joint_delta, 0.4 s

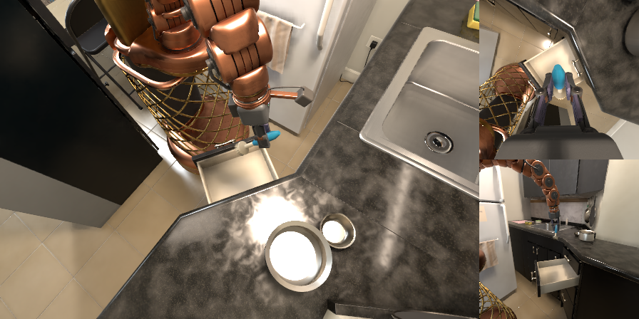R joints 28 10 0 20 8 20 -61, 579 -244 1004, 23 1 -97, 48 -87 10, 20. Torso joints 556. Camera 707 -469 1466, -28 29 -91, 81 58 -6

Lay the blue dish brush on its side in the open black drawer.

R522515437504455513523480
